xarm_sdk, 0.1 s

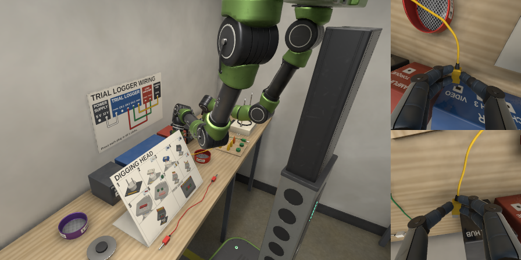R 589 -252 79, 18 8 -98, -17 98 5, 8, tips 0 -13 144, 12 12 146, -12 13 147. L 529 35 83, 14 -21 -97, -32 92 -25, 9, tips 0 14 144, 12 -12 146, -12 -12 146. Base. Camera -225 757 766, 58 -66 -47, -74 -67 4
right.set_servo_cartesian([589.0, -252.5, 78.8, 176.9, 11.1, -170.9])
right.set_gripper_position(53)
right.move_thumb(0.0, -12.6, 143.6)
right.move_index(11.5, 12.0, 145.7)
right.move_middle(-11.5, 12.8, 146.6)
left.set_servo_cartesian([529.2, 35.3, 82.8, -165.8, 3.6, -159.8])
left.set_gripper_position(63)
left.move_thumb(0.0, 14.2, 143.9)
left.move_index(11.5, -12.3, 146.4)
left.move_middle(-11.5, -12.2, 146.4)
base.move(0.0, 0.0, 0.0)

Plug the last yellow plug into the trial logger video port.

right.set_servo_cartesian([583.8, -209.7, 65.6, 171.7, 6.5, -165.3])
right.set_gripper_position(0)
right.move_thumb(0.0, 12.4, 129.6)
right.move_index(11.5, -8.0, 136.1)
right.move_middle(-11.5, -10.2, 135.1)
left.set_servo_cartesian([530.4, 43.8, 66.5, -169.3, 5.1, -166.5])
left.set_gripper_position(0)
left.move_thumb(0.0, -12.9, 128.5)
left.move_index(11.5, 11.7, 134.5)
left.move_middle(-11.5, 11.7, 134.5)
base.move(-0.1, 0.0, 0.0)
